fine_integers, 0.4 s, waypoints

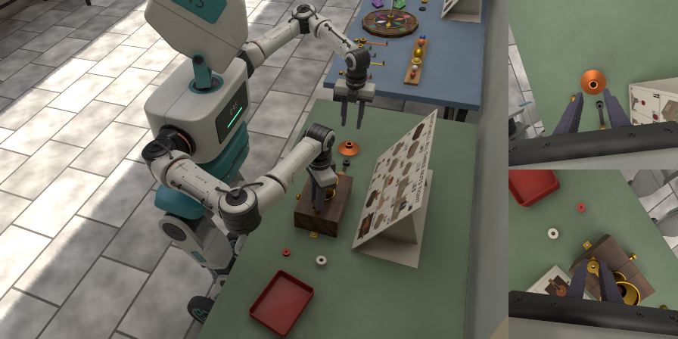R 431 -71 129, 0 0 -100, -67 74 0, 23. L 435 323 128, 0 0 -100, 100 2 0, 43. Base. Camera 650 -856 1093, -33 62 -71, 92 39 -8
43076,-7113,12922,11218,-29340,-30,2306,43528,32320,12821,22007,22388,-42,4263,0,0,0

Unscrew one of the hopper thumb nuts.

43150,-7041,12906,11841,-29095,-31,3653,43563,32336,12812,22013,22388,-61,4263,2,6,3
